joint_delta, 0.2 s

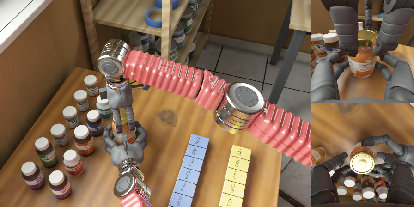R joints 121 15 -88 20 -90 104 63, 760 -299 99, -1 0 -100, -55 84 0, 68, tips 19 -42 145, 18 42 145, -18 42 145, -18 -42 145. L joints 110 -9 -113 50 -133 -6 -32, 754 -290 48, 46 -86 -22, -88 -47 0, 62, tips 18 39 146, 18 -39 147, -18 -38 146, -18 38 146. Torso joints 173. Camera 464 259 885, 21 -62 -76, -95 -32 0

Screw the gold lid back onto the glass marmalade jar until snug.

R500498499496499500278501t500500500i500500499m500500500r500500500 L498501504500499501496485t500463488i500550478m500548482r500450479
